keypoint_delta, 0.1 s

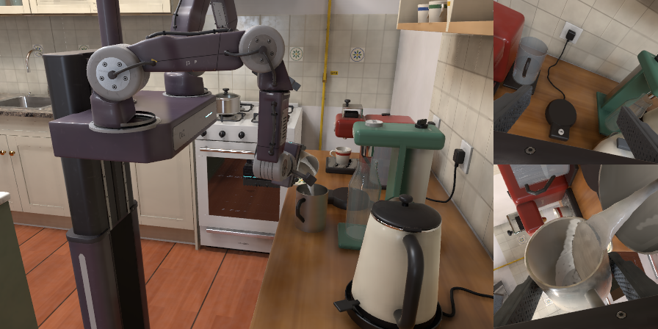R 146 375 1040, 35 30 89, -22 95 -24, 83. L 150 180 1253, 78 50 -38, -28 -26 -92, 110. Camera 535, 0 34 94, 100 0 0

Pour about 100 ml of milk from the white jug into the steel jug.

R499497501495516500503496498 L500500500500500500500500500
